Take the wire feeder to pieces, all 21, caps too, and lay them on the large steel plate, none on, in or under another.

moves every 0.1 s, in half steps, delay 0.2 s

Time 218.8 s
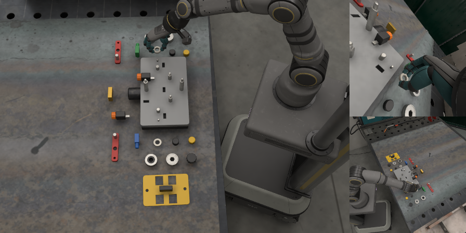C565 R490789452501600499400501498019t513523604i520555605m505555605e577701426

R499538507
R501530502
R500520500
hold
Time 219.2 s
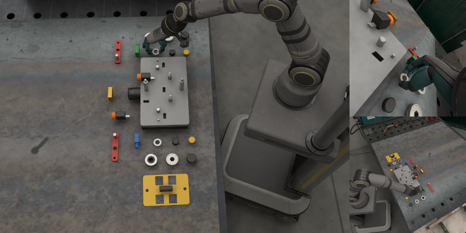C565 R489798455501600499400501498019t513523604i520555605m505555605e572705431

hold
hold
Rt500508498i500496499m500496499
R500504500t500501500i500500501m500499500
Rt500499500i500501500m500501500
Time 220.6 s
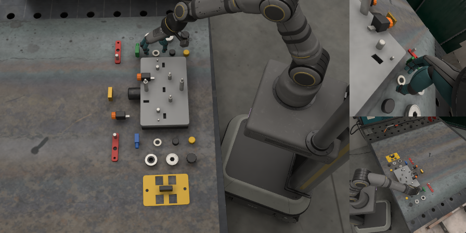C565 R488794454500600500400500498049t512509605i520571606m505569605e573704429

R471434407
R471446407
R475462415
R477476424
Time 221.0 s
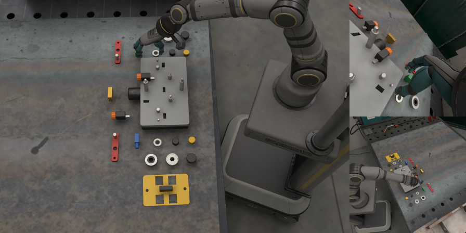C565 R484780440500600500400500498053t512506605i520572605m505572605e577700421

R480494441
R486508456
R492510475
R497506490
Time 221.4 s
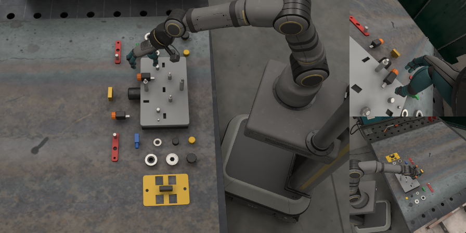C565 R480775426500600500400500498053t512506605i520572605m505572605e577700415

hold
hold
hold
R501512502
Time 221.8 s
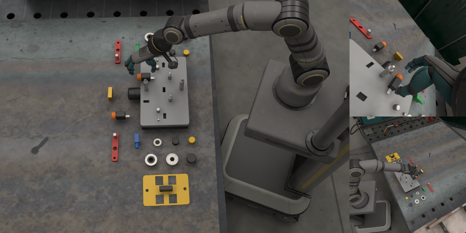C565 R479777423500600500400500498053t512506605i520572605m505572605e576700414

R501526502
R501536502
R500536500501500502500
R500528500
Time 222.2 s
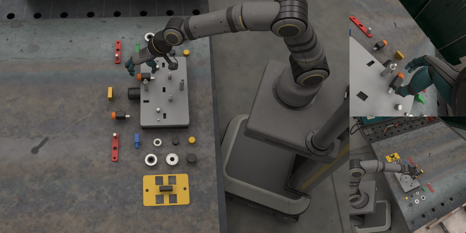C565 R479779423500600500400500498053t512506605i520572605m505572605e576701415

R501520502
R501512502
hold
hold
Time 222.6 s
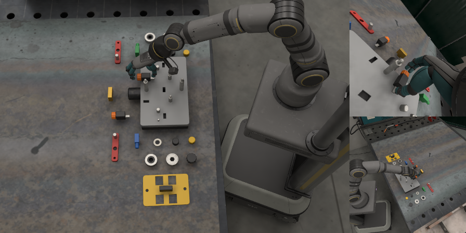C565 R479785423500600500400500498053t512506605i520572605m505572605e574702415

hold
Rt500503500i500498500m500497500
Rt500505500i500495500m500495500
hold
Rt500505500i500495500m500495500
Rt500504500i500495500m500495500
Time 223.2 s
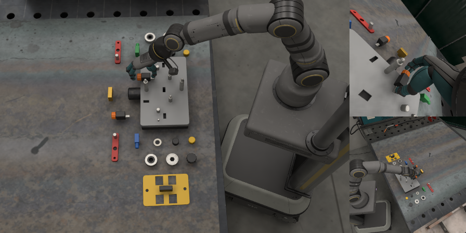C565 R479785423500600500400500498049t512508605i520571605m505570605e574702415

Rt500504500i500495500m500495500
Rt500499500i500495500m500501500
Rt501506499i500498499m500498499
Rt501514498i499495499m500494498
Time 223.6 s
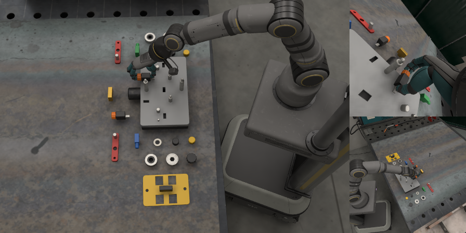C565 R479785423500600500400500498041t512511605i520565606m505565605e574702415

Rt502521496i499492499m500491498
R501498502i499491499
R499488503t501520496i499489498m500490498e502500490
R499476503t501519496
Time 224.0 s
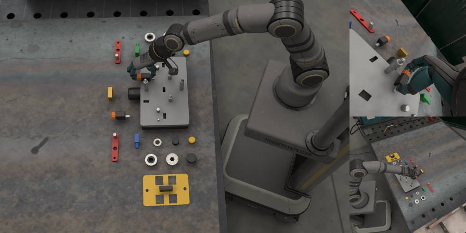C565 R479785423500600500400500498039t513513604i520565605m505565605e574702415

R496462502
R488458508
R462474518
R435498531
